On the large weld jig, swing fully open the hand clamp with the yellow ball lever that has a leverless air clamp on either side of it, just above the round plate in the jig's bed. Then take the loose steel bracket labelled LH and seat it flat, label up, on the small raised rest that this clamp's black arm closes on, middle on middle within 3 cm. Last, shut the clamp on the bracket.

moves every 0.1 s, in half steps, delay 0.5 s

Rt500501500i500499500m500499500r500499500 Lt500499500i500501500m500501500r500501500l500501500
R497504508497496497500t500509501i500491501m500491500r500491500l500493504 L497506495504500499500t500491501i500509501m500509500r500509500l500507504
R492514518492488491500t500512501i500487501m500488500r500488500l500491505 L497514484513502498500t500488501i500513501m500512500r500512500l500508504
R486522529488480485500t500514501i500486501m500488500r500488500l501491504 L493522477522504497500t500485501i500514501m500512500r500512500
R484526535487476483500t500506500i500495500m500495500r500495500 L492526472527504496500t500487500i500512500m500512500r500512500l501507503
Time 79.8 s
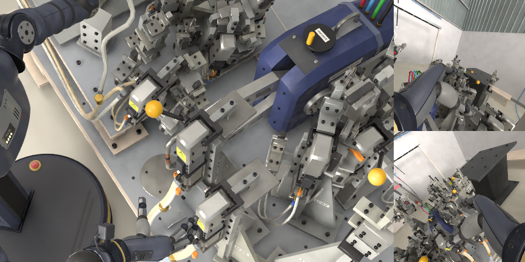C565 R495792341526543587594510467096t515488623i521606624m504606625r487607622l472604602e412834293 L488796498544541420413540473096t515512623i521394624m504394625r487393622l472396602e423864530

R485528537485476480500t500505500i500496500m500495500r500495500l500498501 L491530470527504496500t500488500i500511500m500512500r500512500l501509503
R485532539486476478500t500504500i500499500m500499500r500496500l500497501 L491532470527504496500t500487500i500510500m500512500r500512500l500516502
R486534542486476478500t500514500i500494500m500496500 L491532472527506496500t500488500i500511500m500512500r500512500l500514501
R485538544486476478500t500504500i500498500m500499500 L490532473527506496500t500501500i500501500m500501500r500506500l500507500
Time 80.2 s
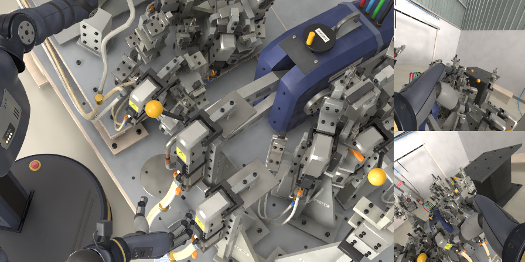C565 R493795345521546586597503475078t515500624i521592626m504594625r488595622l472595607e411836293 L487799495543548424413543478078t515499624i521408626m504406625r487405622l472404606e422864531

R485542546486478478500t500497500i500501500m500498500l500498501 L492534474527506496500t501491498i500506499m500503499r500506500l500505500
R486544548487480477500l500498501 L492534474525508496500t500498500i500504500m500505500
R487546551487480477500l500499500 L490536473525510496500t500497500m500505500r500503500
R488550555487480477500l500501500 L491538476525510496500t499499500m500504500
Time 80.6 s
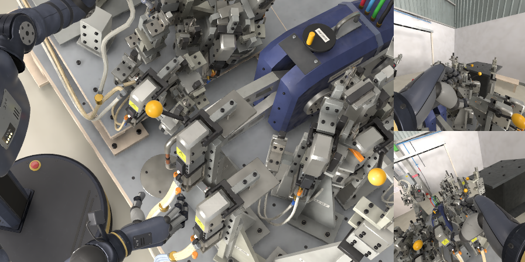C565 R489802353514553584599485493066t515508625i521588626m504591625r488589622l473591608e411843295 L486806489543561433414549490047t515484625i521422626m504421625r488421622l472420609e419865531

R490552562487482475500 L493542477524510497500t501487498i500507499
R490556566486484472500l500500501 L491544476524512497500t500501500i500501500m499500500
R489558572487486470500l500499500 L491546476524512497500t500502501i500499500m500501500
R488558580488488473500l501500500e499550535 L493548477524514497500
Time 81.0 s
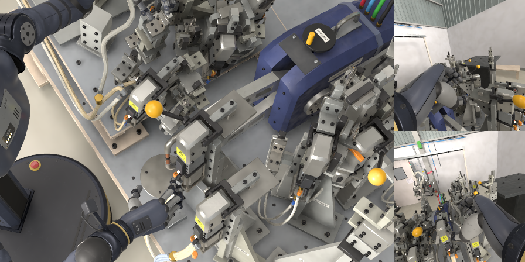C565 R486812364510559580594469511068t515506625i521588626m504589625r488589622l473589609e410851297 L484814483541572444415553505039t515480624i521427626m504426625r488426622l472425609e417866532

R487552584489490475500l500502499 L495552477522514497500
R487548589489492477500 L495556477520516498500
R486540592490494480500 L497558478520516498500
R485530596489496482500 L497560478520516498500
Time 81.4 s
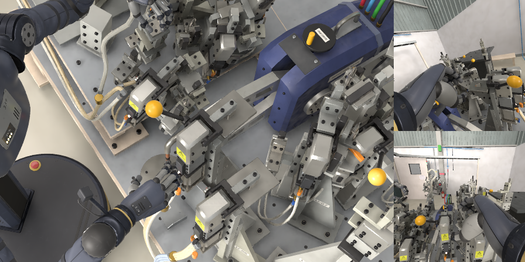C565 R484824378514565575584452527068t515506625i521589626m504589625r488589622l473589609e409860302 L482824478539580455417552522034t515477624i521429625m504427625r488427622l472425609e414868531

R482516597487498487500e536520556 L497564478519516500500
R480504599487500494500e547510566 L497566478516518501500
R480494590488500498500e552498566 L496562480515516501500
R481488576489502501500 L497556484513514500500
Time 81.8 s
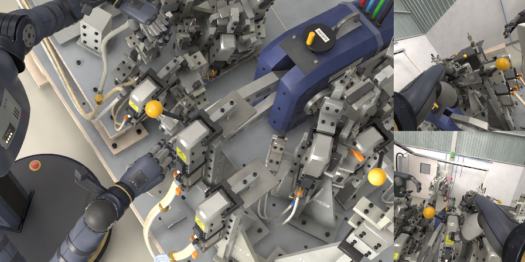C565 R481835397520568570572441536068t515506625i521589626m504589625r488589622l474587610e411868311 L481837474536586464422548539035t515478625i521428625m504428625r488427622l472425609e409872530

R486488548493502502500 L497538489509510499500
R494492519 L498514493504504499500
L499502497
hold
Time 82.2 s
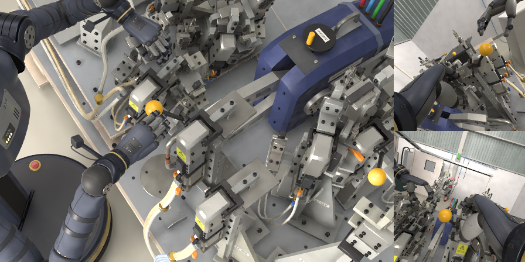C565 R477837418524573564568440542068t515506625i521589626m504589625r488589622l474587610e420870324 L480851469531591472428542555035t515478625i521428625m504428625r488427622l472425609e404876528

hold
hold
R506524521498500499500t500503500i500497500m500497500r500497500l499501500
R514548540t500508500m500498500
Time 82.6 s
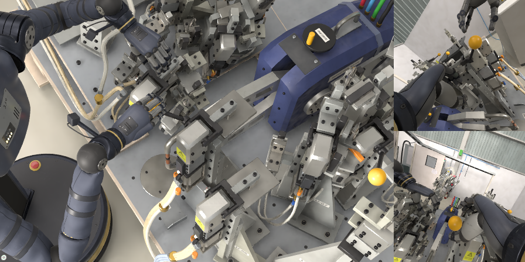C565 R476835424524575561569442544068t515506625i521589626m504589625r488589622l474587610e425869330 L480856468530592474431540560035t515478625i521428625m504428625r488427622l472425609e402877528

R517556550t500502500i500498500m500497500
R516552546t500509500i500496500m500497500e499510515
R512542534t500498500i500499500m500499500l499502499e501500503
R509528522501500498500e503496499
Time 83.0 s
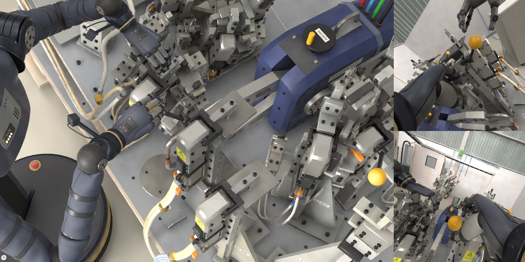C565 R476837426524575561569442544067t515506625i521588626m504588625r488588622l473587610e424869331 L480856468530592474430540560035t515478625i521428625m504428625r488427622l472425609e402877528

R504514512e503496499
Rl500502499
Rl500502499
hold
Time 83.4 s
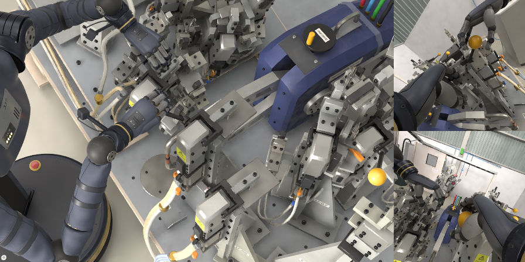C565 R480848435524576561569443544056t515513625i521584626m504585625r488586622l472588610e424872335 L480856468530592474430540560035t515478625i521428625m504428625r488427622l472425609e403877528

R498500499
hold
Rt500504500i500496500m500495500r500495500l499501499
R499500497l499501499
R495502496499500502500t500504500i500496500m500495500r500495500l499501499
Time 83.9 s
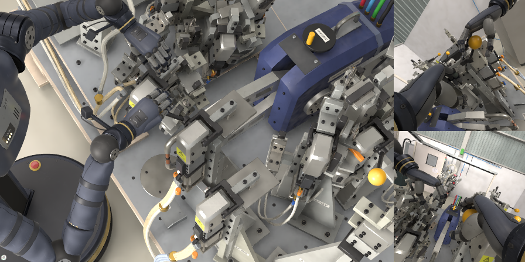C565 R480850437525575561568442544061t515509625i521585626m504585625r488586622l473585610e424872334 L480856468530592474430540560035t515478625i521428625m504428625r488427622l472425609e402877528

R494504494t500504500i500495500m500495500r500495500l499503498
R494508494502500501500t500504500i500495500m500495500r500495500l499503498
R492512491503500499500t500504500i500495500m500495500r500495500l499506498
R489516490504500495500t500504500i500494500m500495500r500495500l499508498
R485522487509498491500t500504500i500494500m500495500r500495500
R484530486513500485500t500504500i500499500m500499500r500499500
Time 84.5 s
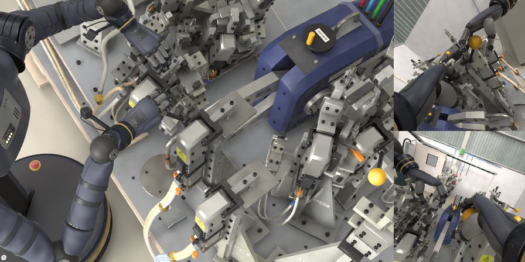C565 R480850436524576561569442544052t515513625i521580626m504580625r488581622l473582611e424872334 L480856468530592474430540560035t515478625i521428625m504428625r488427622l472425609e402877528

R480542483516502482500t500505500m500499500
R482550484522500480500t500505500
R487552489525500477500t500505500m500499500r500499500
R493548496525502477500t500504500r500499500
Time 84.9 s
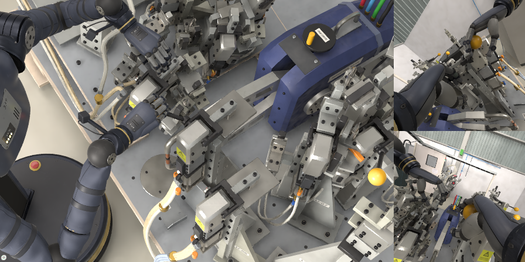C565 R478853435526573563567439543042t515518625i521574626m504576626r487576622l473587610e419875331 L480856468530592474430540560035t515478625i521428625m504428625r488427622l472425609e402877528

R497544497520502484500t500504500r500499500
R500540500515502486500t500504500m500499500r501499500
R502538501515500488500t499504500r501499500
R503538503515500488500t499504500m500499500r501499500 L503500499
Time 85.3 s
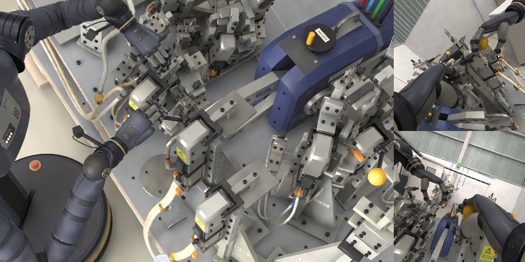C565 R475858432535559572556425534038t515523625i521574626m504578626r487578622l472590609e406884327 L479856468530592474431540560035t515478625i521428625m504428625r488427622l472425609e402877528

R505538504515500488500t500503500m500499500r500499500
R506540506514500490500t500503500r500499500
R506540506514500490500t500504500m499499500r500499500
R508542507514500490500m499499500r500499500
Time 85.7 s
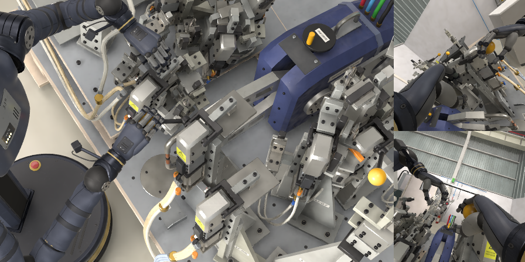C565 R475863432544543579544413523034t516528625i521575626m504580626r487580622l472590609e398888327 L479856468531592474430540560035t515478625i521428625m504428625r488427622l472425609e402877528

R511540510514500490500t500504500r501500500
R513540511512500489500t500503500i499498500m500499500
R515540513512500489500t500504500m500499500l500499500e515502520
R516542514513500492500t500504500i499498500m500499500r500499500e520498522
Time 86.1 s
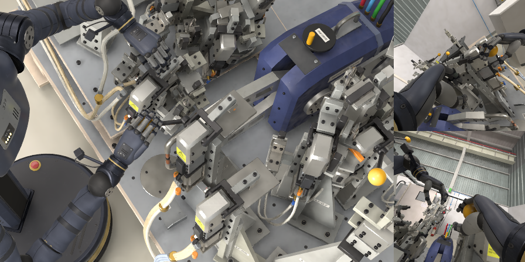C565 R475867432548529583533407513031t515532625i521576626m505582626r487582622l472591609e395890329 L479856468531592474430540560035t515478625i521428625m504428625r488427622l472425609e403877528

R518540515513498492500t500504500i499498500m500499500r500499500l500499500e520502530
R520538517511498491500t500504500m500499500r500499500e520504536
R521538518513498492500t500505498i499496499r500499500e525500538
R525540521516498489500t501516493i499489498m500494499r500498500l499498501e537494546
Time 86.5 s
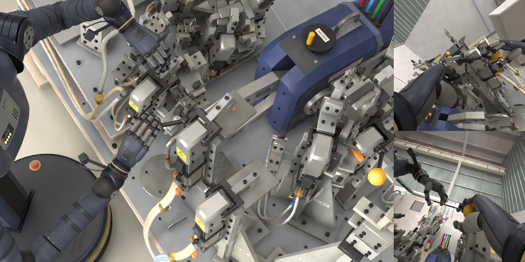C565 R475871433550514585522402503028t515537625i522576626m504584626r487584622l472592608e396891333 L479855467531592474431540560035t515478625i521428625m504428625r488427622l472425609e403877528

R531546527520498484500t503527486i499483496m500490498r501496500l499497501e552490564
R534546530518498483500t505530482i499480495m500488498r501495500e559484577
R534540530515496486500t503519488r501495500l500498501e556478578
R529530527511496491500i498485496m500492499r500495500l499493502e547476568
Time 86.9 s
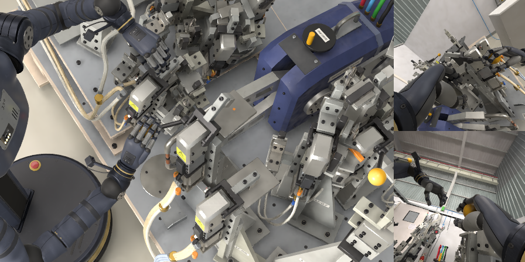C565 R477874434551499586511401492024t515542625i522577626m504585626r487584622l473592608e399892339 L479855467531592474431540560035t515478625i521428625m504428625r488427622l472425609e403877528

R525522521r500495500l499497501e533482547
R523526520499496504500l499495502e521488530
Rr500495500l500492503e513492523
Rl500492503
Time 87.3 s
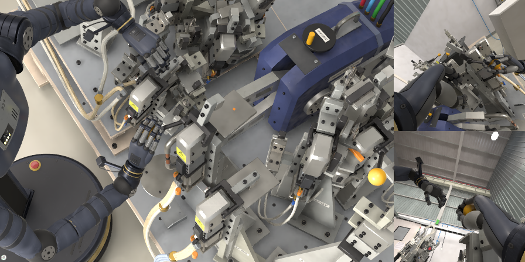C565 R480880437550478584495403478000t517562615i522568624m505578624r488582621l473595607e409889352 L479855467531592474431540560035t515478625i521428625m504428625r488427622l472425609e403877528

R523526520499496508500l500497501
Rr501495500
hold
R520520517t501507496i499492498m500496500r500497500l500498501
